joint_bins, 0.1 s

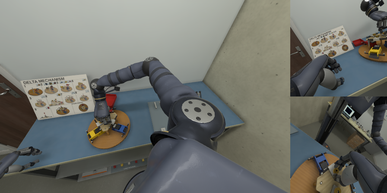R joints 85 45 -104 86 125 -78 -104, 463 -201 128, 0 -1 -100, -72 69 -1, 15, tips 15 30 125, 25 60 126, 6 60 125, -10 40 66, -21 39 59. L joints 36 31 -31 73 91 -56 -38, 613 143 101, -1 -47 -88, -68 65 -34, 20, tips 15 -30 124, 21 -64 126, 4 -64 125, -12 -65 122, -27 -67 110. Torso joints 799. Base. Head -55 46. Camera 96 -66 662, 40 -58 -72, -82 -57 0

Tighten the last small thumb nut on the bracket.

129 141 127 142 124 153 163 40 128 128 128 128 128 128 128 127 128 128 128 128 128 128 128 128 128 129 129 127 127 129 52 128 128 128 128 128 128 128 128 128 128 128 128 128 128 128 126 128 128 128 128 128
